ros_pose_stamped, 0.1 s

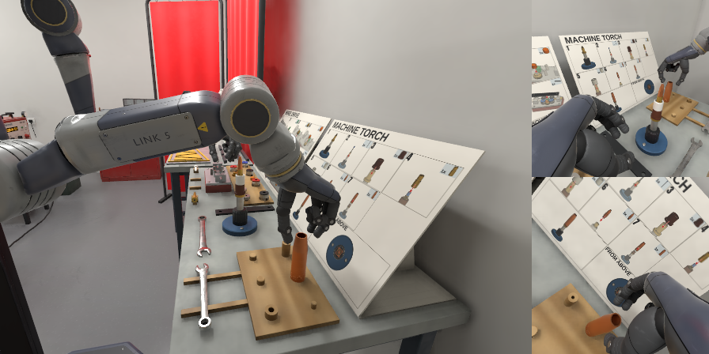R 588 -251 104, 0 0 -100, 96 30 0, 41, tips 15 20 124, 23 76 125, 6 76 125, -10 40 66, -21 39 59. L 479 110 151, -12 -66 -74, -90 39 -20, 25, tips 15 -27 124, 23 -67 126, 6 -67 126, -10 -40 66, -21 -40 59. Base. Camera 432 -605 328, 23 92 -32, 97 -23 4
right_pose: {position: {x: 0.5881, y: -0.2510, z: 0.1040}, orientation: {x: 0.593, y: 0.805, z: 0.000, w: 0.000}}
right_gripper: {position: 0.0410}
right_thumb: {thumb_x: 0.0153, thumb_y: 0.0199, thumb_z: 0.1241}
right_index: {index_x: 0.0234, index_y: 0.0756, index_z: 0.1253}
right_middle: {middle_x: 0.0063, middle_y: 0.0761, middle_z: 0.1250}
right_ring: {ring_x: -0.0098, ring_y: 0.0402, ring_z: 0.0655}
right_little: {little_x: -0.0210, little_y: 0.0391, little_z: 0.0593}
left_pose: {position: {x: 0.4790, y: 0.1103, z: 0.1514}, orientation: {x: 0.482, y: -0.800, z: 0.266, w: 0.238}}
left_gripper: {position: 0.0252}
left_thumb: {thumb_x: 0.0146, thumb_y: -0.0268, thumb_z: 0.1245}
left_index: {index_x: 0.0234, index_y: -0.0667, index_z: 0.1256}
left_middle: {middle_x: 0.0058, middle_y: -0.0674, middle_z: 0.1257}
left_ring: {ring_x: -0.0102, ring_y: -0.0404, ring_z: 0.0658}
left_little: {little_x: -0.0214, little_y: -0.0395, little_z: 0.0593}
base: {forward: 0.0000, left: 0.0000, turn_left: 0.000}

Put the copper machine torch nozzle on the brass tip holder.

right_pose: {position: {x: 0.5883, y: -0.2508, z: 0.0918}, orientation: {x: 0.593, y: 0.805, z: 0.000, w: 0.000}}
right_gripper: {position: 0.0380}
right_thumb: {thumb_x: 0.0152, thumb_y: 0.0209, thumb_z: 0.1241}
right_index: {index_x: 0.0235, index_y: 0.0739, index_z: 0.1253}
right_middle: {middle_x: 0.0063, middle_y: 0.0760, middle_z: 0.1251}
right_ring: {ring_x: -0.0099, ring_y: 0.0402, ring_z: 0.0655}
right_little: {little_x: -0.0213, little_y: 0.0390, little_z: 0.0587}
left_thumb: {thumb_x: 0.0143, thumb_y: -0.0262, thumb_z: 0.1245}
left_ring: {ring_x: -0.0103, ring_y: -0.0404, ring_z: 0.0658}
left_little: {little_x: -0.0211, little_y: -0.0396, little_z: 0.0593}
